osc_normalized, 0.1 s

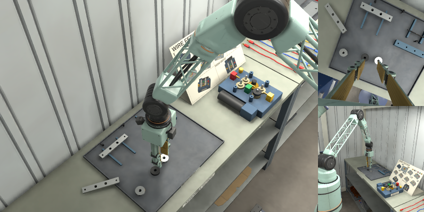R 690 365 867, 0 -2 -100, 28 -96 2, 51. Base. Camera 122 929 2099, 46 -46 -76, -73 -69 -3

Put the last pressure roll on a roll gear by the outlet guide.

[0.008, 0.045, -0.042, 0.000, -0.004, -0.019, 0.42, 0.000, 0.000, 0.000]
